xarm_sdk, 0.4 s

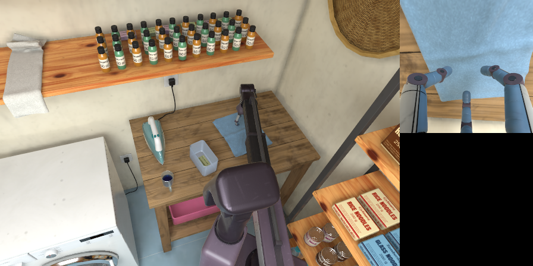R 825 364 62, 6 -5 -100, -21 98 -6, 62, tips 0 -39 147, 34 19 147, -33 20 147. Camera -288 156 1250, 59 25 -77, 44 -90 4
arm.set_servo_cartesian([825.2, 363.5, 61.7, -176.7, 3.1, -167.8])
arm.set_gripper_position(371)
arm.move_thumb(0.0, -39.0, 146.8)
arm.move_index(34.0, 19.3, 146.9)
arm.move_middle(-33.4, 19.8, 146.8)

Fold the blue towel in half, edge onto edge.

arm.set_servo_cartesian([923.5, 392.1, 61.7, -177.2, -4.0, -150.4])
arm.set_gripper_position(370)
arm.move_thumb(0.0, -39.2, 146.7)
arm.move_index(34.2, 19.3, 146.8)
arm.move_middle(-32.7, 19.3, 146.8)
